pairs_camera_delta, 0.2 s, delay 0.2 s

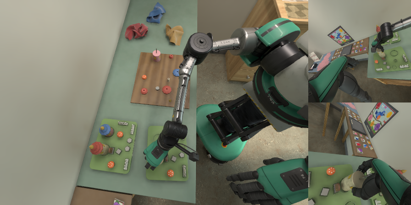R 16 246 614, 4 38 92, -69 68 -25, 45, tips 15 16 124, 24 76 126, 6 76 125, -10 42 56, -22 42 51. L 262 190 383, 3 38 92, 92 -38 12, 96, tips 15 12 123, 21 -106 124, 4 -106 125, -13 -107 122, -28 -104 102. Base. Camera 797, -3 -38 -92

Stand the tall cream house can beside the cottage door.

R: position x=+2 y=+2 z=+10 rotation rx=+0.3 ry=-0.5 rz=+0.7 grip=-15 thumb thumb_x=+1 thumb_y=+18 thumb_z=-3 index index_x=-1 index_y=-9 index_z=-2 middle middle_x=+0 middle_y=-9 middle_z=-2 ring ring_x=+0 ring_y=+0 ring_z=+0 little little_x=+1 little_y=+0 little_z=+0 | L: position x=+0 y=+0 z=+0 | base forward=+0 left=+0 turn_left=+0.0
